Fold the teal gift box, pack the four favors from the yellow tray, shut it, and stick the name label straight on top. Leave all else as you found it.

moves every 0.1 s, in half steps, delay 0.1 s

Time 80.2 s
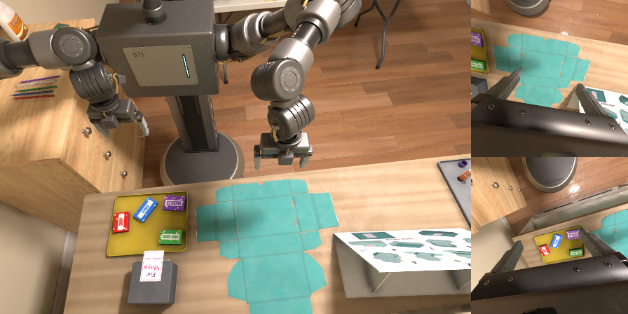C560 R411670369499600500600501502110e349599369 L523667338500600500600500502110e546589397

hold
R500496500 L500496500
R500484500e500486500 L500484500e500486500
R500470500e500470500 L500470500e500470500
R499456501e500456500 L499456501e499456501
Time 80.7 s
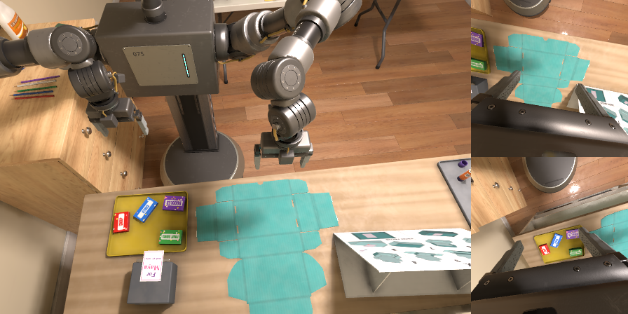C560 R411668369499600501600501502110e349598369 L523665338500600500600500502110e546588397

R499448501e499450504 L499446501e496452501
R500446500e499450504 L499444501e496452501
R500454500e501456501 L500452500e499456501
R500458500e500458500 L500460500e500458500
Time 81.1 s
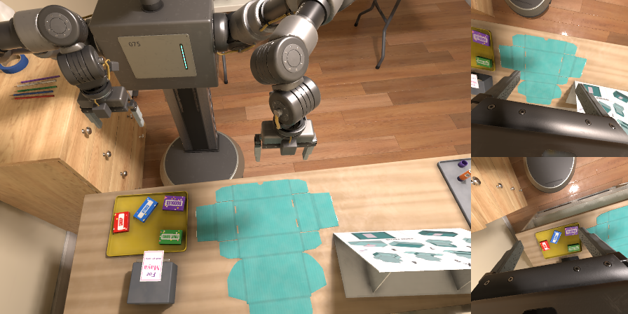C560 R411658369499600500600501502110e349588369 L523655339500600500600500502110e545578397

R500458500e500458500 L501460499e500458500
R500460500e500460500 L500460500e500458500
R499462501e501462499 L499460501e501460499
R499460501e501460499 L499460501e501458499
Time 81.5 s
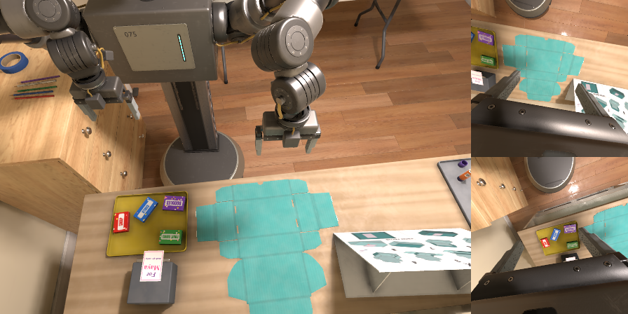C560 R411649369499600500600501502110e349580369 L523646338500600500600500502110e545570397

R500458500e500458500 L500458500e501458499
R500458500e500458500 L500458500e500458500
R500466500e500462497 L500466500e504462499
R500480500e500476494 L500480500e506474497
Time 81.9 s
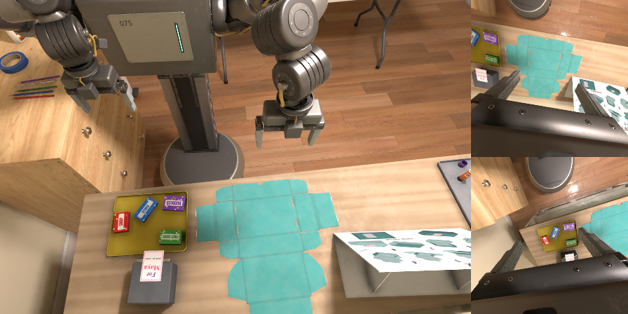C560 R411641369499600500600501502110e349571369 L523638338500600500600500502110e545561397

hold
R500500500 L500500500
hold
hold
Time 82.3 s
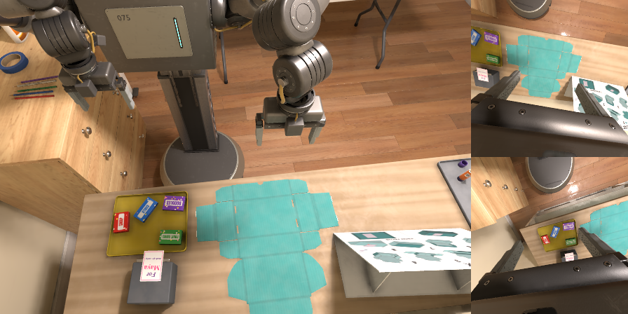C560 R411639369499600500600501502110e349568368 L523636338500600500600500502110e546558397

hold
L501498501
L508496500497500500500
L523490500496502499500
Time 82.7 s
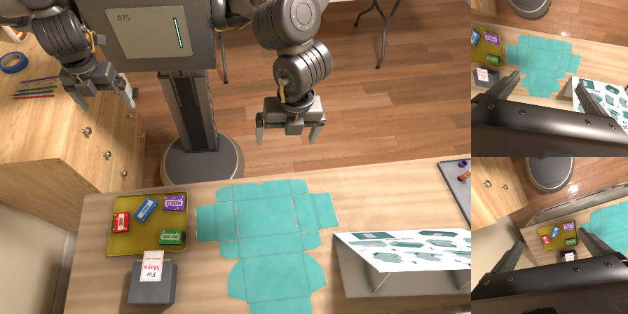C560 R411639369499600500600501502110e349568368 L523636339500600500600500502110e546558397

L541484501491502497500
L559478502487504496500
L574474508483504495500
L589470512480506495500
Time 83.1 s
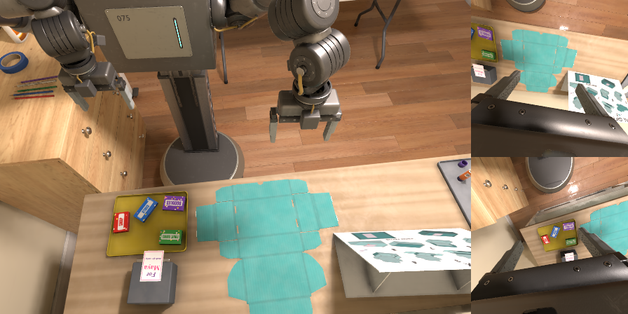C560 R411639369499600500600501502110e349568368 L532633338502600493600498500110e550557402

L599470519479508493500e550502574
L611474524479510490500e553506583
L613480530477510489500e556518586
L616486536477510489500e562532591
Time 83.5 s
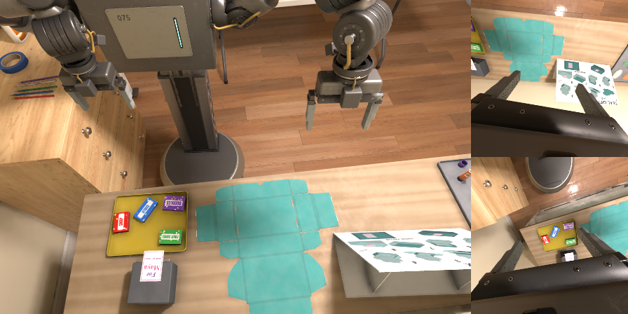C560 R411639369499600500600501502110e349568368 L554627342506597478600492495110e561558417

L614498541479514488500e562544591
L611510544480516486500e562558588
L601526540481518485500e560570581
L587540534481522485500e557584573
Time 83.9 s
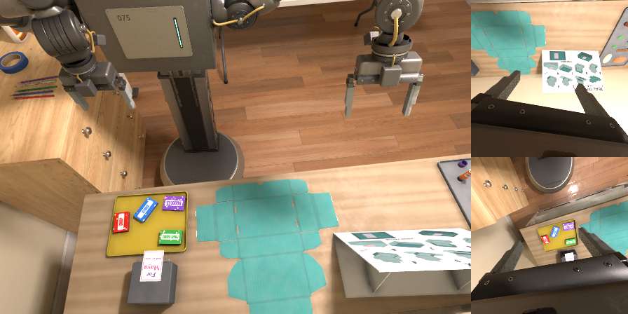C560 R411639369499600500600501502110e349568368 L577627351510592462598483486110e574567436

L571552525484524485500
L551560514486528483500
L533566498487530482500
L513568484488534480500
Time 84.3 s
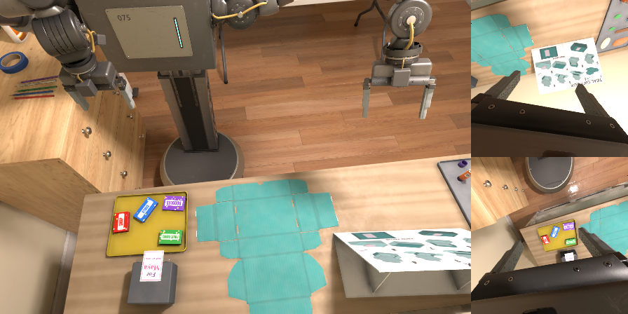C560 R411639369499600500600501502110e349568368 L590638355512585449591470471110e585586449

L494566469490536479500e527606493
L477558455488538477500e521606476
L463550444488538477500e515598464
L451538438488538475500
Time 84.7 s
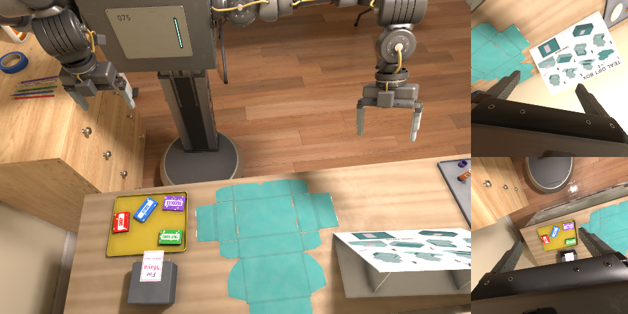C560 R411639369499600500600501502110e349568369 L588651348509579440575455452110e591608448

Re500500500 L441528434488538475500e499572446
L437514433487536473500e497558443
L434502433487534473500e494544441
L436498443488532475500
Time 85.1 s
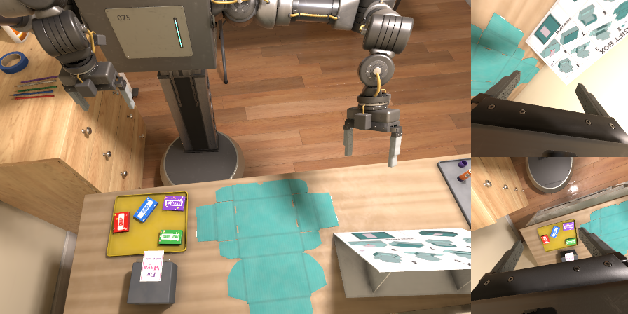C560 R411639369499600500600501502110e349568368 L576656334506572431550438439110e592624437

L441492448488528477500
L446490455491524480500e490520453
L456488462493520482500e490512459
L466488472494514486500e493504470
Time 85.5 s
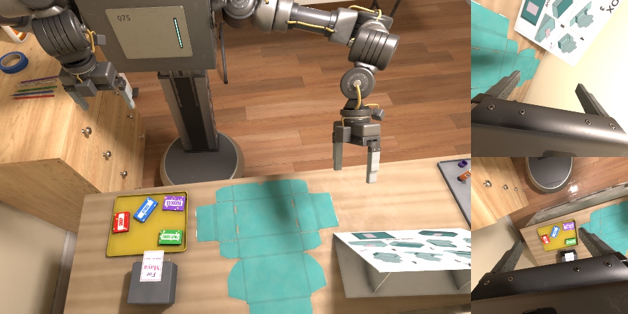C560 R411639369499600500600501502110e349568369 L565655324503567425527428436110e589630426

L474492480496510490500e494506477
L486494492496506496500
L496496499
L500498500
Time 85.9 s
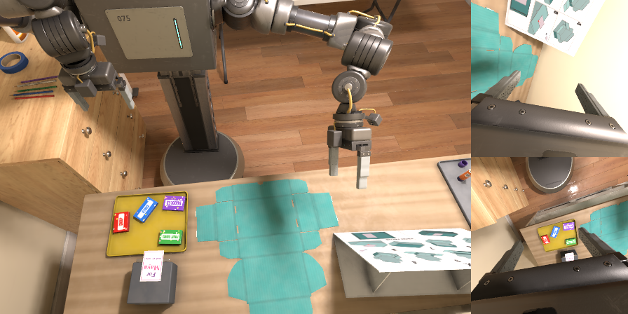C560 R411639369499600500600501502110e349568369 L560654320502564423519424437110e588631421

hold
L500500500
R499500499500500500475 L499500501501500499477
R496502496499514499500e493490507 L487500504503504494500
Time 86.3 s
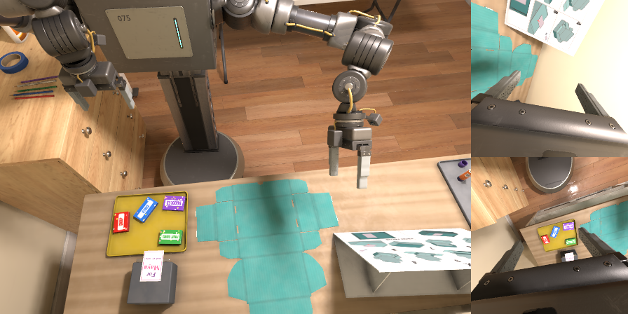C560 R411639369499600500600501502110e349568369 L560654320502564423519424437110e588631421

R491506492496532499460e486478517 L473502507504512487460e497490486
R486510486494546497460e482470527 L462504510505516483460e496486482
R484510485493548496460e482468530 L458502512507518482460e494484477
R484510485493550496463e486466531 L458500512507518482460e493484473
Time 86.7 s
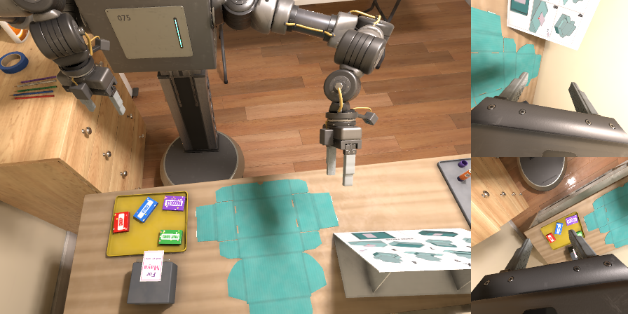C560 R409641367500600498598499478066e347564372 L555654322501566425507425434075e587630419

R484510485494548497460e489474526 L461502512508518480460e491482472
R486510483494548497468e490490513 L462504510508518480460e490480470
R486508483493548496470e492500503 L460504509508518480460e490478470
R483510480491556494500e489506497 L446504512508524477465e488462466
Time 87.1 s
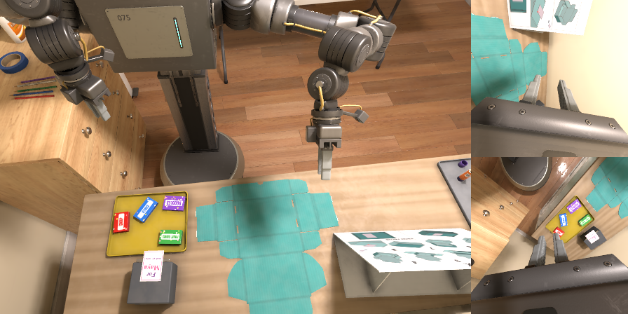C560 R406643364501600493584496446008e345560376 L546655324502570428487429431028e586626413

R480514478491566492500e486506500 L429504518512532470500e481438459
R477516475491574489500e487496510 L410504524517544463500e470414445
R476516473490578487500e487496510 L394504528518552456500e453398431
R474518472489584486500e484506502 L382506532521560450500e431386419
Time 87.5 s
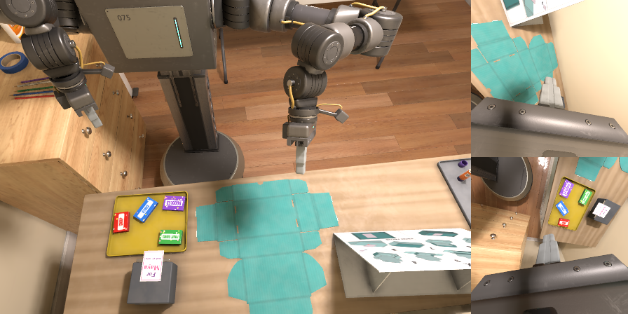C560 R402646359501599486549487414000e342560377 L531656328500576435454442433000e582614405

R471520469489590483500e479514496 L370504538523568447500e407372415
R467520465487596479500e477516495 L362504541525574449500e383362419
R467522465487598476500e474520492 L359508541526580450500e366366431
R470522468487598473500e477522492 L370510538525576457500e361382448
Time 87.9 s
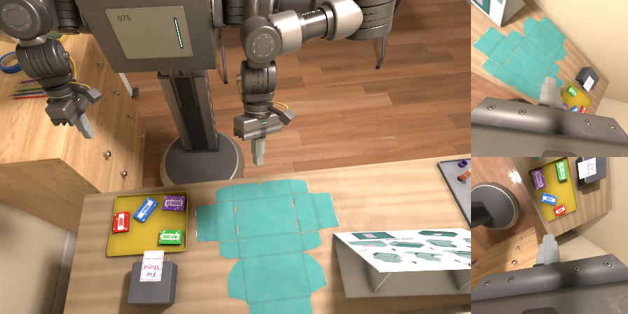C560 R396650352502597477484477404000e338562377 L504657336501585447411476461000e563588388

R471522466487600470500e479520493 L397508531521560467500e382416463
R473520465488598469500e480520495 L430506521514540480500e421458475
R476520465488596466500e477522495 L465504510508522491500
R477518466487594465500
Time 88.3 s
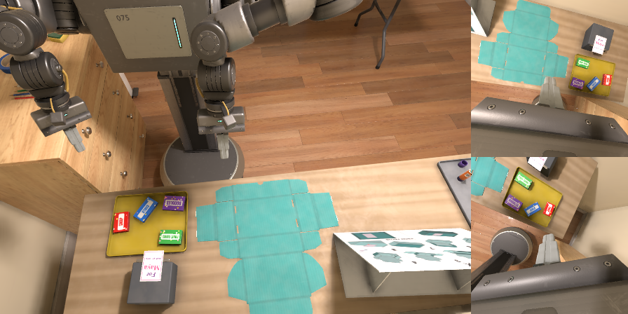C560 R389655345503594467422481440000e333567375 L485658342502590457400500496000e539570379

R478518471488586466500 L500500500
R480514478490572470500
R486510486493544482500
R490504493497520492500
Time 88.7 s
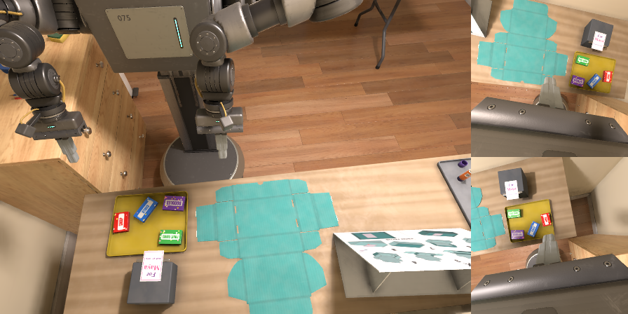C560 R385658340502591458400499493000e329571374 L484658342501591458400500498000e538570379

hold
hold
hold
hold
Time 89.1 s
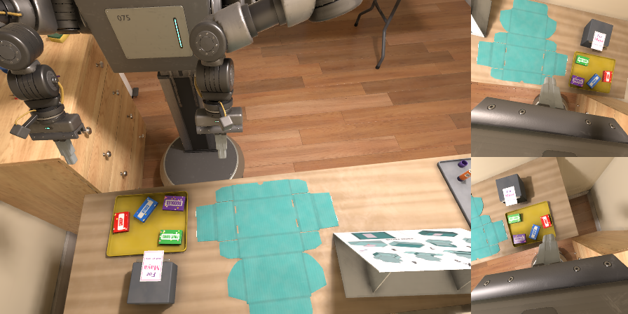C560 R384658339502591458400501498000e328572374 L484658342501591458400500498000e538570379

hold
B500500502
B500500508
B500500516
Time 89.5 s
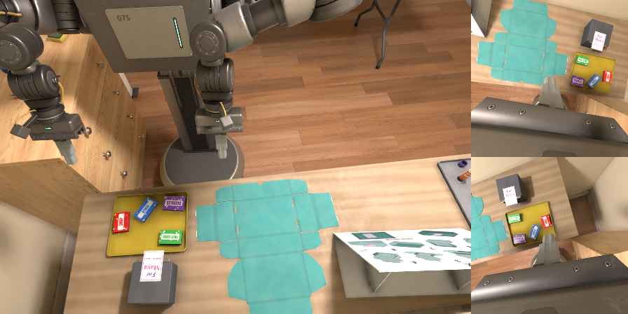C560 R385658339502591458400501497000e328572374 L485658342501591458400500497000e538570379

B500500525
L504500501 B500500532
R504500501 L504500501 B500500539
R503500500 B500500545
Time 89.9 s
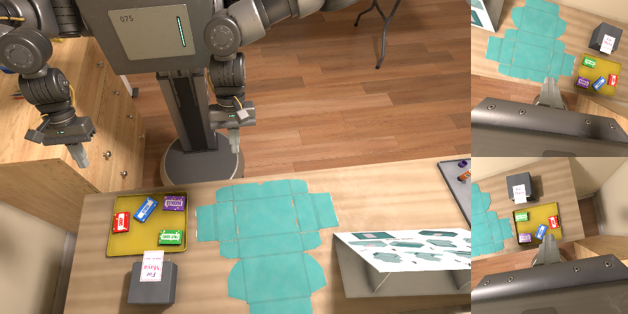C560 R395658336506591458401501489000e335572367 L495658347505591458401500489000e544570386

L501500501 B500500551
B500500557
R501500501 B500500562
B500500567
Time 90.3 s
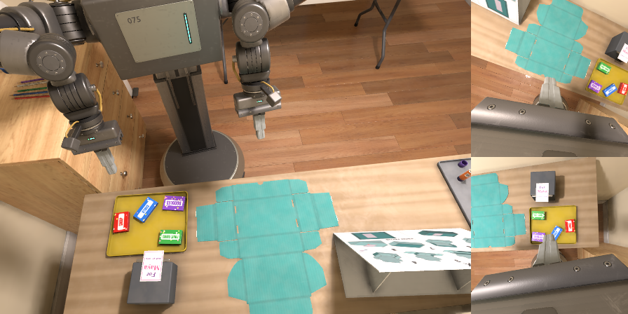C560 R416658331512591460404501473000e351572353 L513658358511591460404500473000e554570404

L501500501 B500500572
R501498501 B500500576
B500500578
R501498501 B500500580
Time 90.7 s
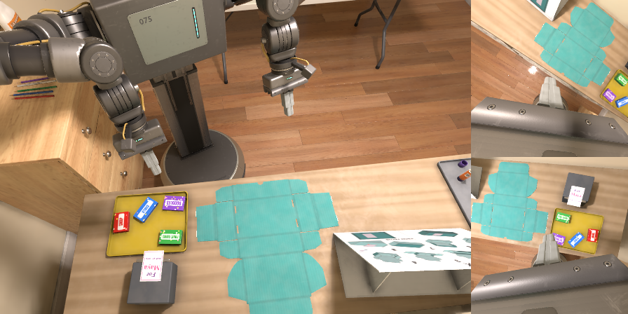C560 R446658331521591463412501453000e377572338 L534658379520591463412500453000e564570432

B500500582
B500500583
L500498503 B500500583
B500500582
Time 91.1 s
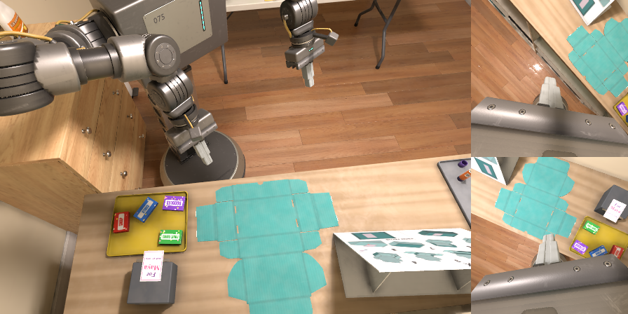C560 R479658339529591470426501432000e410572328 L552658407528591469426500432000e568570466

B500500582
B500500580
B500500577
B500500574
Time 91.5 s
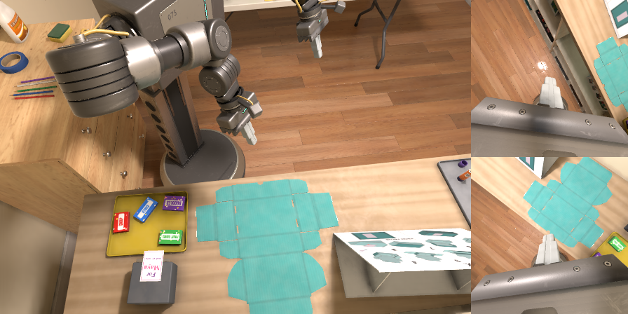C560 R508658354536591478445501416000e444572327 L562658438535591477445500416000e563570500

L499500499 B500500570
B500500566
B500500560
R499500499 B500500554
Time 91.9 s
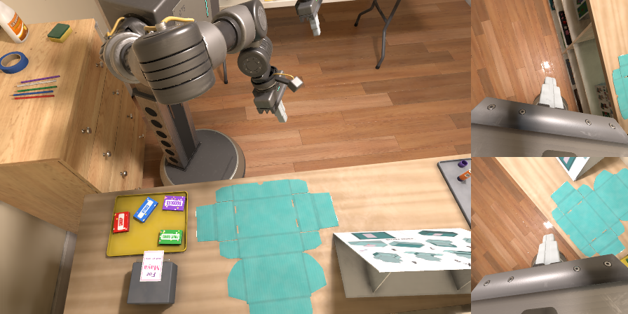C560 R529658372540591486464501407000e473572333 L565658466539591485464500407000e553570527

B500500549
B500500542
R499500499 B500500535
L500500497 B500500528
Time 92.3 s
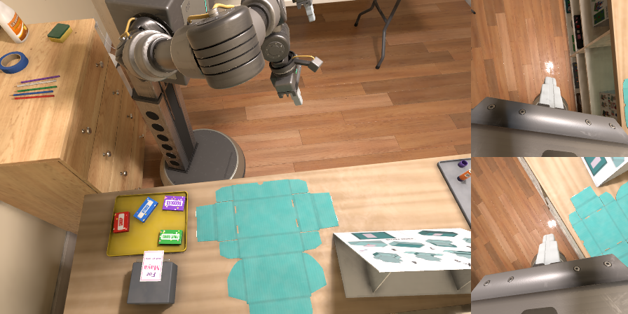C560 R541658387541591491477501403000e492572340 L563658485541591490477500403000e542570544

B500500521
R497500497 B500500513
L500498497
B505500501
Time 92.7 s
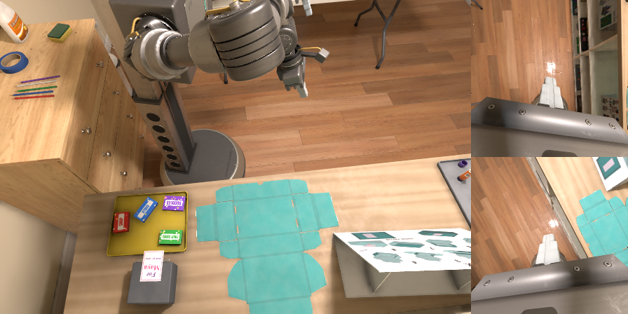C560 R545658393542591494483501401000e500572345 L562658492541591493483500402000e536570551

R500500497 B515500500
B527500499
L510506498 B539500499
B549500499
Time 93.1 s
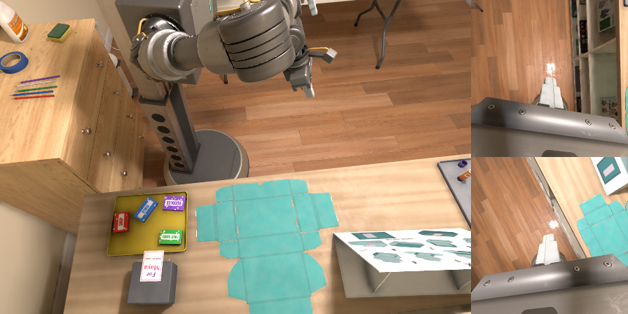C560 R552658391542590494483501401000e506572343 L569657490542590493483500402000e542570550

B555500499
B561500499
B564500499
B564500500
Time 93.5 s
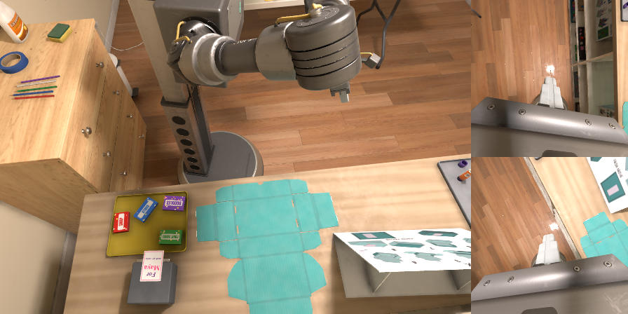C560 R577658387542591494483501402000e529572339 L595658485541591493482500402000e566570546

B563500500
B559500499
B553500499
B545500500
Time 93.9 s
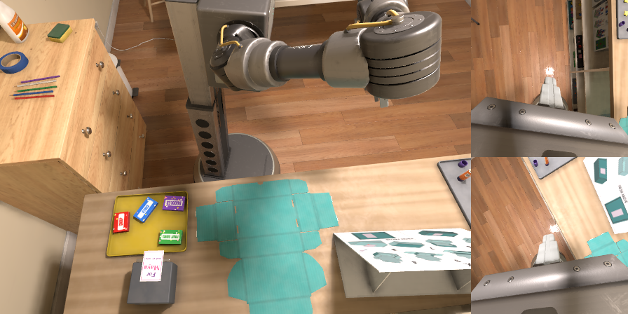C560 R604659382542591494482501402000e556572334 L622659480541591493482500402000e592570541

B536500500
B524500500
B513500500
B504500498
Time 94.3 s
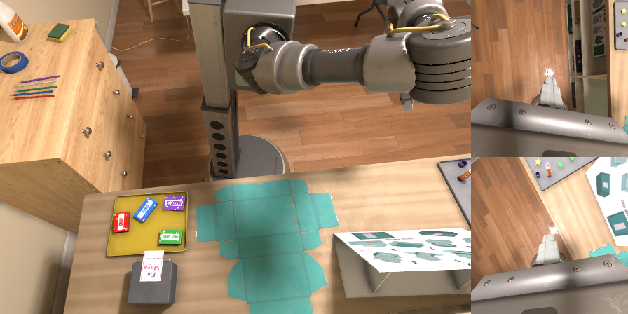C560 R618659379541591494482501402000e571572331 L635659478541591493482500402000e608570538

B499500492
B499500484
B500500476
B500500468
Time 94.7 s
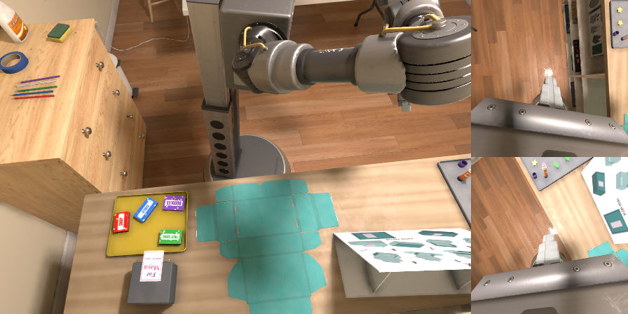C560 R614658376542591492479501402000e570572330 L635658474541591491479500402000e611570535

L504502496 B500500461
R497500497 B500500454
B500500448
B500500441
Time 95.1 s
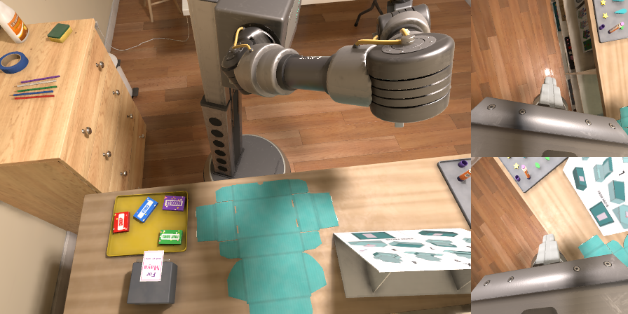C560 R605659362540591487467501406000e555572323 L638659457540591486467500406000e620570522

B500500436
L500500497 B500500431
R500500497 B500500428
B500500424
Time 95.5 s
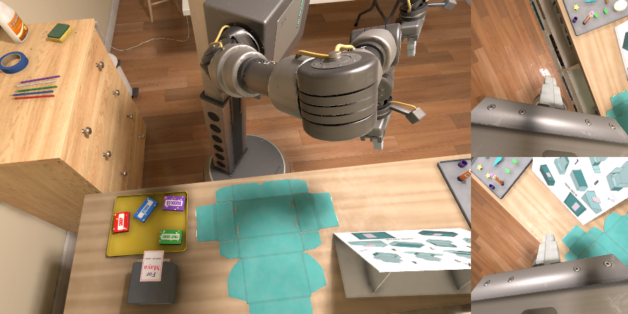C560 R585659344537591479449501414000e530572315 L636658430536591479449500414000e632570499

B500500420
B500500418
B500500418
R499500501500502500500 B500500418
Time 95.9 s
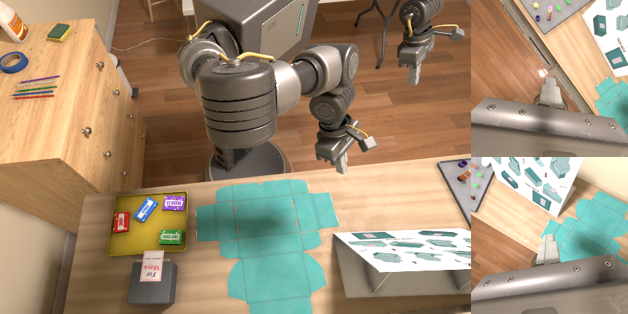C560 R556658328531591471430501429000e496572313 L627658399530591470430500429000e640570467

B500500418
B500500418
B500500420
B500500423
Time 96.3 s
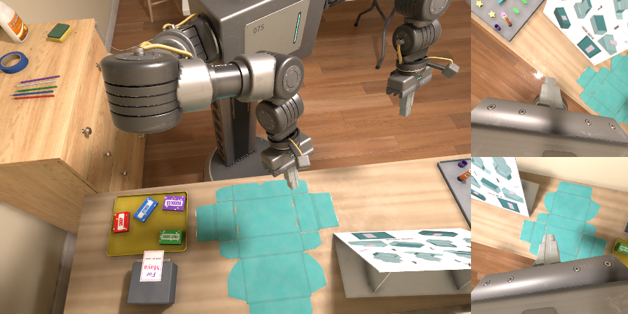C560 R524658319522591464414501449000e463572320 L610658370522591464414500449000e639570433

B500500427
B500500430
R501498501 B500500435
B500500440
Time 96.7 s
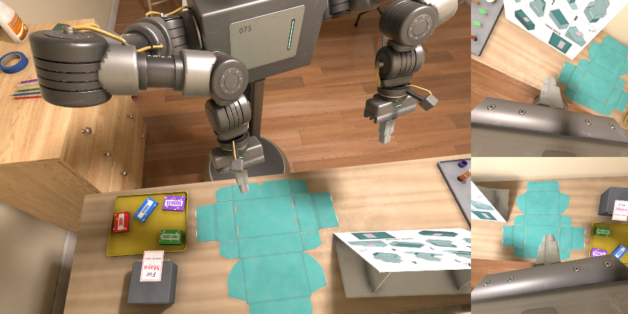C560 R495659318514591460405501469000e435572332 L590658349513591460405500469000e632570403

B500500446
L501500501 B500500452
R503500500 B500500459
B500500467
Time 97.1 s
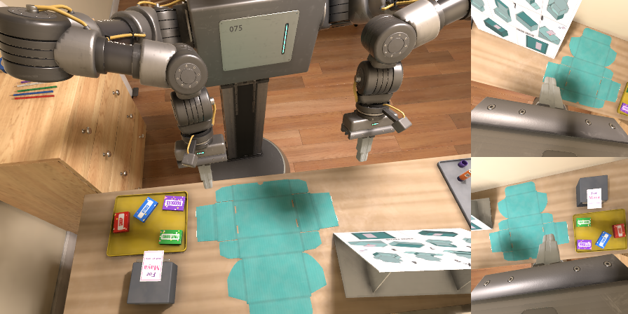C560 R474658321507591458401501485000e416572346 L573658337507591459401500484000e622570382

B500500474
B500500482
R503500500499498501500 L504500501 B500500490
hold
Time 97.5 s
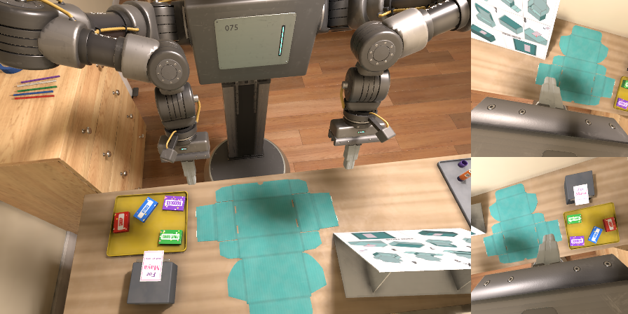C560 R465658323504591458400501492000e407572354 L565658332504591458400500491000e616570373

R503500500500500500500
hold
hold
hold
